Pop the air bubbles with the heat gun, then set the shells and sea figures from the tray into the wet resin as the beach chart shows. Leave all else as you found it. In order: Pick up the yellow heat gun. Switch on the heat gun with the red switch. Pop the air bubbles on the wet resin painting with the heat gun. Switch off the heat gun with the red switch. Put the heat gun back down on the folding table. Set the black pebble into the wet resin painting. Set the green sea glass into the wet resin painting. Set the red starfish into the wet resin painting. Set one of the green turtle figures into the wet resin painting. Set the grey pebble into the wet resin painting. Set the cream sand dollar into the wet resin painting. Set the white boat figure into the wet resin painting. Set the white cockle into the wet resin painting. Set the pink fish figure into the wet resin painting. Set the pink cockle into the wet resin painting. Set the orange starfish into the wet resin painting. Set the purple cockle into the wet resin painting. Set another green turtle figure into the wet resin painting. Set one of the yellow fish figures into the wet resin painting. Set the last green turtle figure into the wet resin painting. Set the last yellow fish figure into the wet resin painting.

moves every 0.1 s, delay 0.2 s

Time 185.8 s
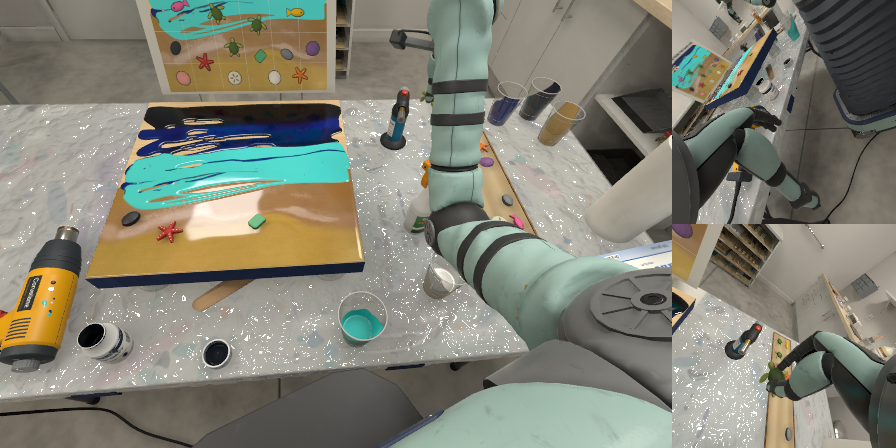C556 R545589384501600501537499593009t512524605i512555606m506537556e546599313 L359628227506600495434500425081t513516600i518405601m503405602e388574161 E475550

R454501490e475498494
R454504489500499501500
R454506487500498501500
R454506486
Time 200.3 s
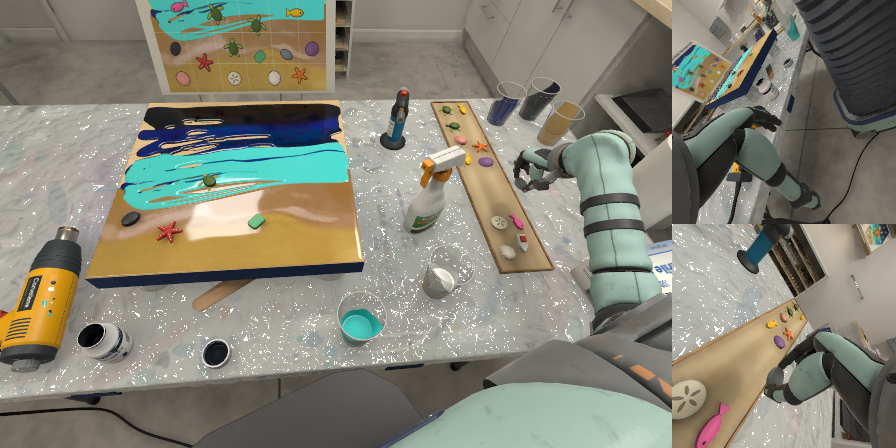C556 R612628371513599506478497597016t513518604i512558605m506537556e605602277 L359628227506600495434500425081t513516600i518405601m503405602e388574162 E475550

R488451501504485502500
R480453501504485502500e509483510
R473457500503487502500
R468462499503489503500
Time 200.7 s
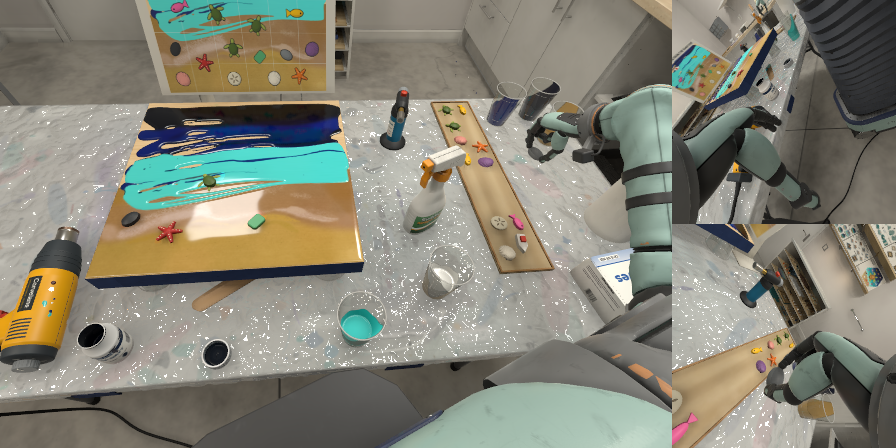C556 R606607373509598515456490589016t513518604i512558605m506537555e611594280 L359628227505600495434500425081t513516600i518405601m503405602e388574162 E475550

R464467499503490503500
R461471499503490503500e499493512
R458476499503490503500
R455481499503491502500
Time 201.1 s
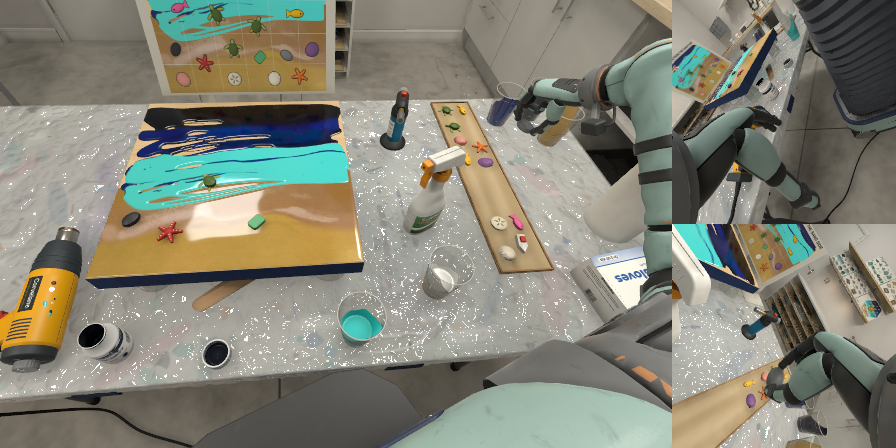C556 R593593373504598520444486582016t513518604i512558605m506537555e612589284 L359628227506600495434500425081t513516600i518405601m503405602e388574162 E475550

R453487497502492502500
R451492496501492502500e490501514
R450494495501492502500
R451496494501492502500
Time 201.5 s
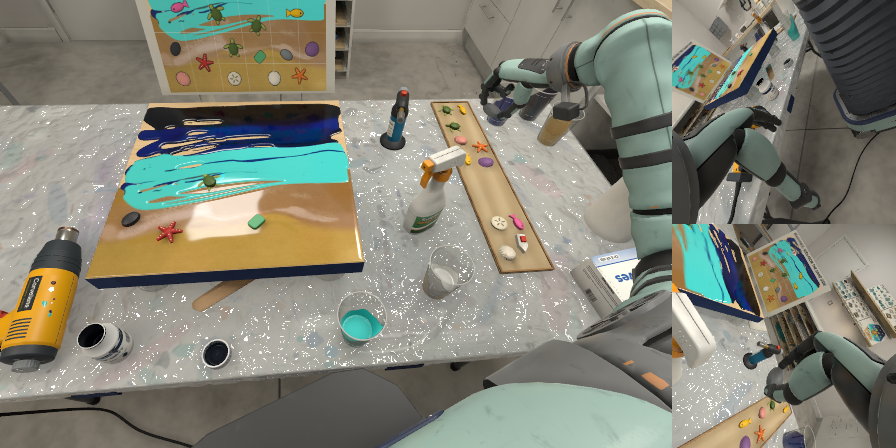C556 R569587372499597524433482572016t513518604i512558605m506537555e610587291 L359628227505600495434500425081t513516600i518405601m503405602e388574162 E475550

R451497492500492502500e486503516
R452498490500492501500
R452500487500493500500
R453502483499493500500e485502515
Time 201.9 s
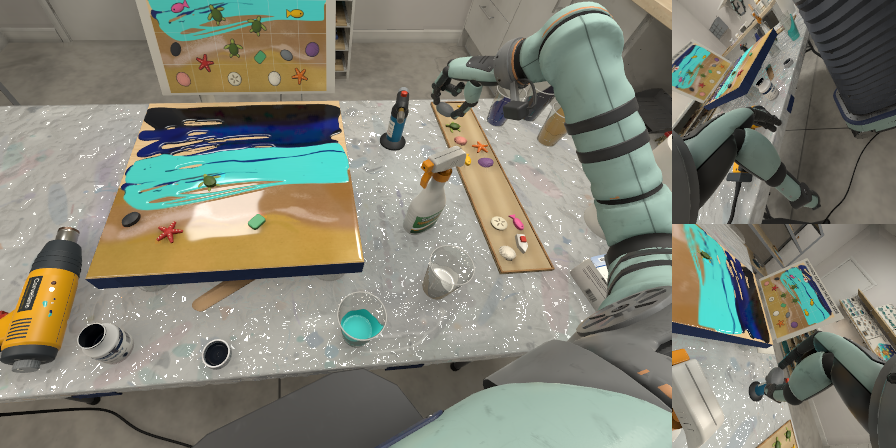C556 R548586369495597524425481564016t513519604i512558605m506537555e604588298 L359628227505600495434500425081t513516600i518405601m503405602e388574162 E475550

R454503480498493499500
R456503478498494498500e483501515
R459505474498494498500
R460508470497494498500
